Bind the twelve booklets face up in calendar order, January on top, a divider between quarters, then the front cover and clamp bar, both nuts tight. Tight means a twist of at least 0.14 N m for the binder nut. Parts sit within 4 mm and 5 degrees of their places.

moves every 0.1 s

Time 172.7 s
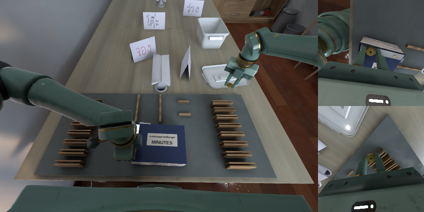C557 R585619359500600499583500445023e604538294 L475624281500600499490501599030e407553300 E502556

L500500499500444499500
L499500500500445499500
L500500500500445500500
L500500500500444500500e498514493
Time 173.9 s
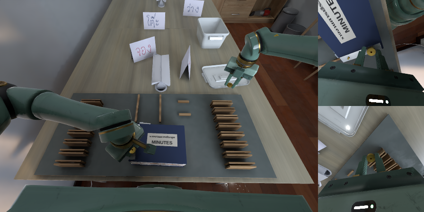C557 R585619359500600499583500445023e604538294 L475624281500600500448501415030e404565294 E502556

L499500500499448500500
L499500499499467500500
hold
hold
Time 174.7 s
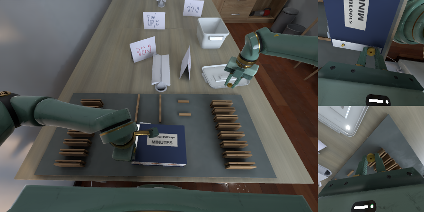C557 R585619359500600499583500445023e604538294 L475624281500600500490500401023e403569292 E502556

L501500500500546500500
L501500499501555500500
L501500499501557501500e505475514
L501500499500556501500
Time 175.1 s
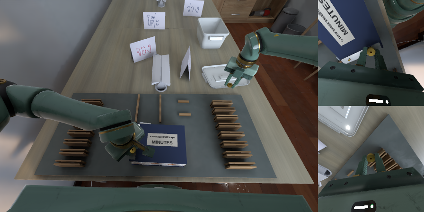C557 R585619359500600499583500445023e604538294 L475624281500600500425500433023e405561296 E502556

L501500499500556500500
L501500499501556500500
L501500499501557500500
L501499499500556500500
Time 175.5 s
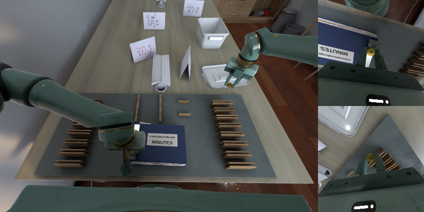C557 R585619359500600499583500445023e604538294 L475624281500600500401500511023e407552300 E502556

L501499499500556501500e511475510
L501499499501556501500
L501499499501556500500
L501499499500556500500
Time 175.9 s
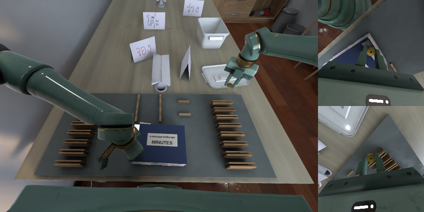C557 R585619359500600499583500445023e604538294 L475624281500600500441500581023e412542304 E502556

L501499499500556500500e517474506
L501499499500556500500
L501499499501556501500
L501499499501556500500
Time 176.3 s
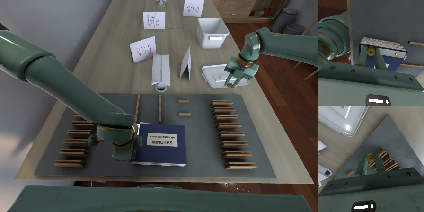C557 R585619359500600499583500445023e604538294 L475624281500600500520500598023e419531306 E502556

L501499499500556500500
L501499499500556500500e523473501
L501499499501556500500
L501499499501556501500e517484500
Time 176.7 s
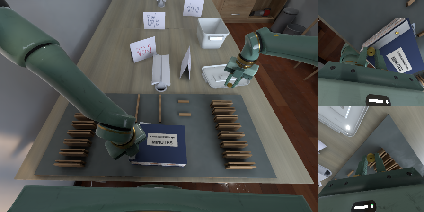C557 R585619359500600499583500445023e604538294 L475624281500600500585500552023e428520307 E502556

L501499499501556501500e507496500
L501499499500556500500e503496500
L501499499500556500500e502496500
L501499499501556500500e500499500
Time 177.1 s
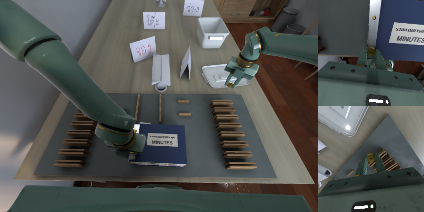C557 R585619358500600499583500445023e604538294 L475624281500600500596500471023e430517307 E502556

L501499499501555500500e502497500
L502499499501556500500e503497500
L502499499500556501500e504497500
L502499499501556501500
